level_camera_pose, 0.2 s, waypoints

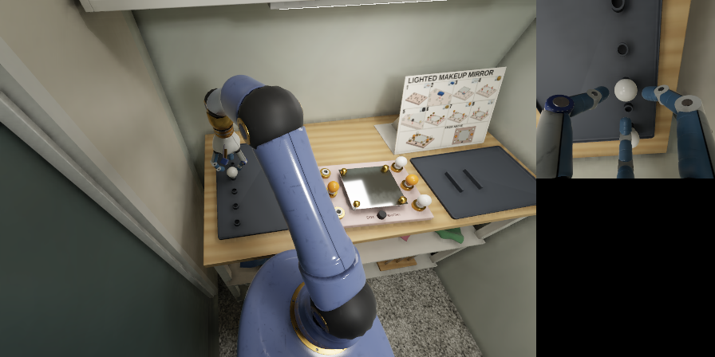R -133 616 526, 0 100 0, -90 0 45, 51, tips 0 -33 146, 29 17 146, -29 17 147. Base. Camera 706, 0 80 60, 100 0 0
R467654381500600500410500545051t500500500i500500500m500500500 B500500500

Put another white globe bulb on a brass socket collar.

R467660381500600500410500544051t500501500
